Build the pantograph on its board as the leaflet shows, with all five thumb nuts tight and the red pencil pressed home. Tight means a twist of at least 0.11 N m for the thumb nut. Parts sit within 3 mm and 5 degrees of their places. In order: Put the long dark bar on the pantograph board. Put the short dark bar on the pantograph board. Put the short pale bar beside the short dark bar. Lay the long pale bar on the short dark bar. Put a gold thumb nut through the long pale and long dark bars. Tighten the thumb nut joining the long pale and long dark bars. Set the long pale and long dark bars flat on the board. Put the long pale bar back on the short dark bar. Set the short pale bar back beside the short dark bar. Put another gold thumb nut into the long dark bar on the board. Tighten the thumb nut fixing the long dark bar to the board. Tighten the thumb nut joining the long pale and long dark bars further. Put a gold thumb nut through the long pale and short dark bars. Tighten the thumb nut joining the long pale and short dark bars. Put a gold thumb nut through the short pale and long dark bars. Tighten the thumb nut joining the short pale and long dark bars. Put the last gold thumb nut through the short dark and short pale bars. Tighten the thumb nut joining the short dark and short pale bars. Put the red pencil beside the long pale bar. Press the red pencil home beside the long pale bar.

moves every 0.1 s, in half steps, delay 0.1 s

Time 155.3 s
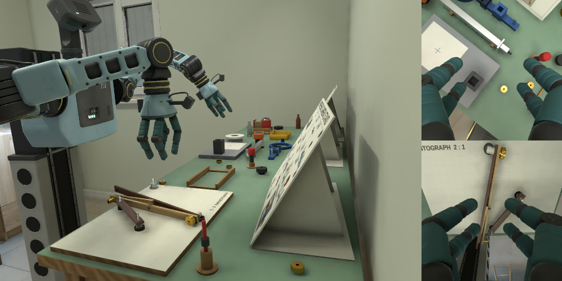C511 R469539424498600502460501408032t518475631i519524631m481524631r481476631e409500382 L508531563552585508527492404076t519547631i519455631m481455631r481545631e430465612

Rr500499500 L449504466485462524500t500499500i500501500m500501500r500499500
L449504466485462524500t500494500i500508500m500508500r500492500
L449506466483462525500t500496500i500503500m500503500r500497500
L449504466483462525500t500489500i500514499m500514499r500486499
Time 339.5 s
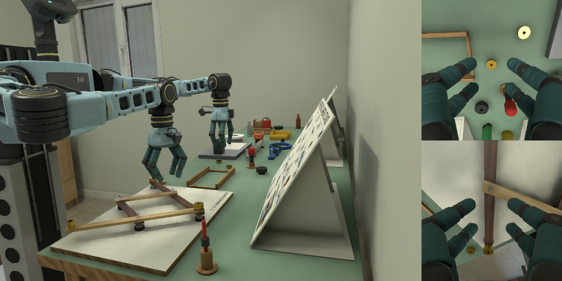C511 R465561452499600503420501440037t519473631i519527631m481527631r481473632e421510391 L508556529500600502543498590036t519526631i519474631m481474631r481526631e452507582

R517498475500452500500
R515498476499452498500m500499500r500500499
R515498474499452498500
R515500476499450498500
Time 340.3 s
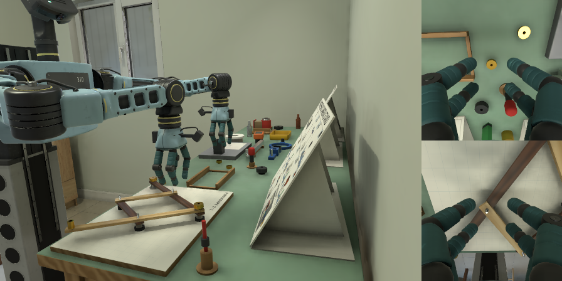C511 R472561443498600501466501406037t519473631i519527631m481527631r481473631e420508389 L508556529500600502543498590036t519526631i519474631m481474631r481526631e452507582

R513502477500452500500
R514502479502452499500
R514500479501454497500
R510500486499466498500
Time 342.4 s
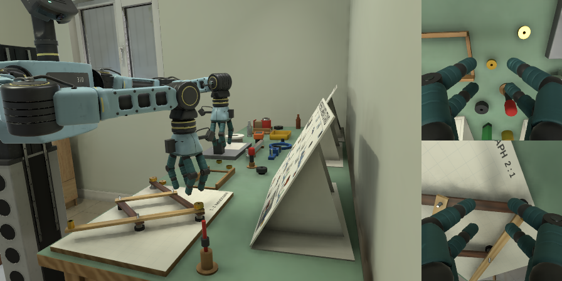C511 R483563430497600499564501423038t519473631i519527631m481526631r481474631e419506388 L508556529500600502543498590036t519526631i519474631m481474631r481526631e452507582

R511502482500452500500m500501500r500500501
R512504484500452500500m500501500
R510504484500452500500
R510504484500452500500
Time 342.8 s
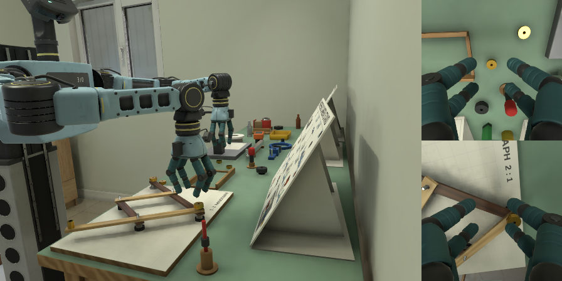C511 R486564426498600498585501447037t519473631i519526631m481526631r481474631e419506388 L508556529500600502543498590036t519526631i519474631m481474631r481526631e452507582

R508504485499452498500
R506504487499450498500
R506506487499450498500
R507506489500452500500r500500499
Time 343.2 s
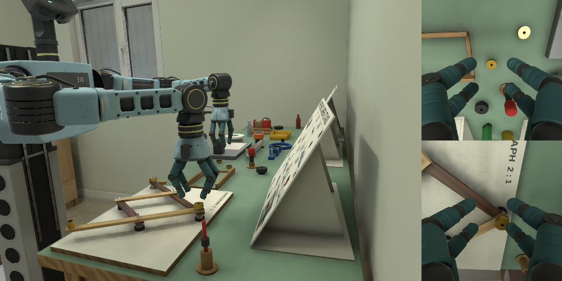C511 R488565424498600498596501473037t519473631i519526631m481527631r481473632e420506389 L508556529500600502543498590036t519526631i519474631m481474631r481526631e452507582

R507508489500452500500
R505508490500454500500
R502506493500468500500
hold
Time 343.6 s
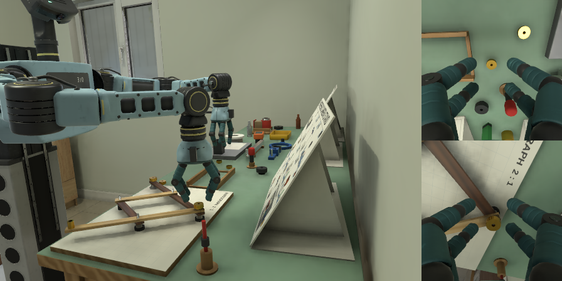C511 R490566422499600497600501502037t519473631i519526631m481527631r481474631e420506389 L508556529500600502543498590036t519526631i519474631m481474631r481526631e452507582

R498500501500494500500
hold
hold
hold
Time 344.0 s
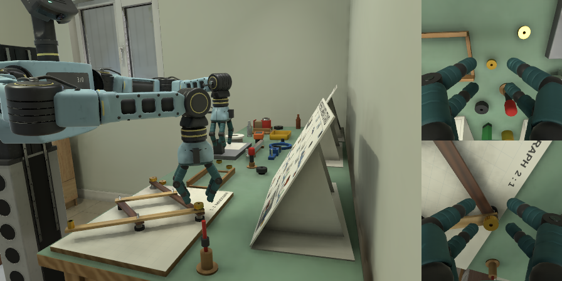C511 R490566422499600497600501510037t519473631i519526631m481527631r481474631e420506389 L508556529500600502543498590036t519526631i519474631m481474631r481526631e452507582

R497504497500498500500t500502499i500496499m500496499r500503499
R495510497500494500500t500507498i500488497m500488497r500511497
R494516496500490500500t500503500i500495499m500495499r500505500
R495518497500488500500t500510498i500486496m500486496r500514496
R495512497t500498502i500506502m500505502r500495502
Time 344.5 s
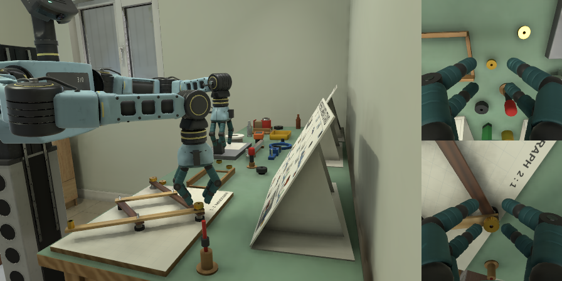C511 R490568422499600497599501512025t519478630i519519629m481520629r481480629e420507389 L508556529500600502543498590036t519526631i519474631m481474631r481526631e452507582

Rt500496501
Rm500508502r500492502
Rm500504501r500496501
Rr500499500
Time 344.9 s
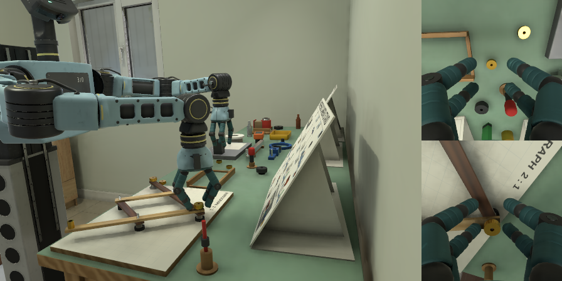C511 R490570421499600497599501516031t519476631i519523631m481523631r481476631e420507389 L508556529500600502543498590036t519526631i519474631m481474631r481526631e452507582

hold
R498500501t500501500i500496499m500496499r500503499
R499500503t500506499i500490497m500490497r500509498
Rt500504500i500495500m500495500r500504500
Rt500504501i500497501m500497501r500503501
R496498501t500503501i500498501m500498501r500502501
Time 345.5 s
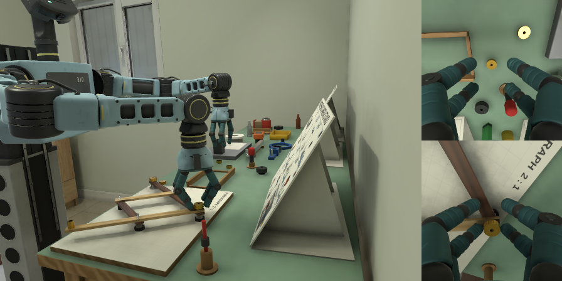C511 R490570422499600497599501516023t519479630i519518630m481519630r481481630e420507389 L508556529500600503543498590036t519526631i519474631m481474631r481526631e452507582

Rt500504500i500496500m500496500r500503500
Rt500505500i500495500m500498500r500504500
Rt500505500i500496500m500500499r500499500
Rt500505500i500496500m500500499r500499500
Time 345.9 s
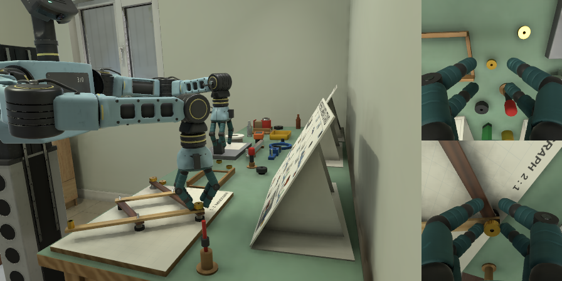C511 R490570422499600497599501516015t519484631i519515631m481518631r481482631e420507389 L508556529500600502543498590036t519526631i519474631m481474631r481526631e452507582

Rt500505500i500496500m500499500
Rt500505500i500496500m500501500
Rt500505500i500496500
Rt500505500i500496500
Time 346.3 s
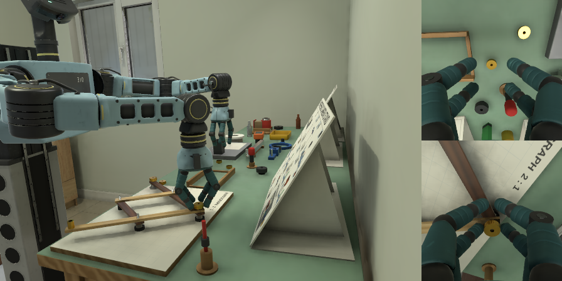C511 R490570422499600497599501516006t519489631i519511631m481519631r481481631e420507389 L508556529500600502543498590036t519526631i519474631m481474631r481526631e452507582

Rt500504500i500496500
Rt500501500i500499500m500498500r500501500
Rt500505498i500492497m500491498r500508498
Rt500510495i500485493m500484495r500516495
Rt500513493i500481490m500480492r500520492
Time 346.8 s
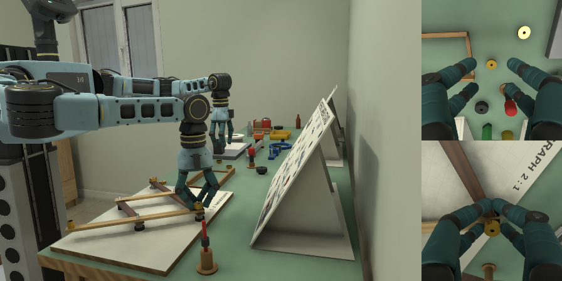C511 R490570422499600497599501516000t519495631i519507631m481518631r481483631e420507389 L508556529500600502543498590036t519526631i519474631m481474631r481526631e452507582

hold
Ri500482490
hold
hold
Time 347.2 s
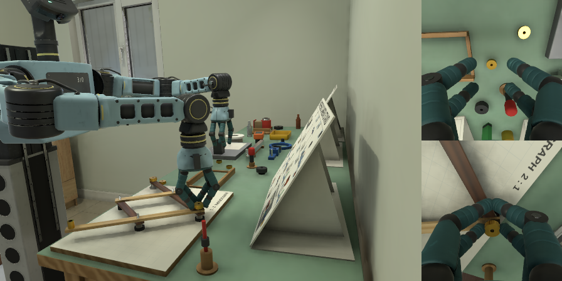C511 R490570422499600497599501516000t519496630i519506631m481517631r481484631e420507389 L508556529500600502543498590036t519526631i519474631m481474631r481526631e452507582

R500498500500516500500
R504498501500534500500
R506498500500546500500
R506498500500550500500
R506498500499550498500
